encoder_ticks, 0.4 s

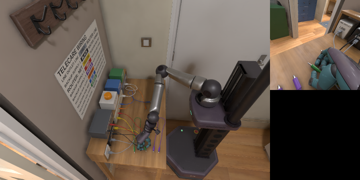R joints 33 96 64 110 46 -30 -102, 445 278 798, -22 35 -91, 85 53 0, 8, tips 18 30 106, 18 63 108, 6 44 74, -10 41 66, -21 39 59. Torso joints 731. Base. Camera 394 685 1845, 14 -67 -73, -99 -13 -6
2420,3138,2779,3300,2568,1708,888,8,18,30,106,18,63,108,6,44,74,-10,41,66,-21,39,59,731,0,0,2048

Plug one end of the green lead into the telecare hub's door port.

2422,3137,2779,3300,2570,1709,886,1,18,35,106,19,58,108,6,44,74,-11,40,66,-21,39,59,730,0,0,2048
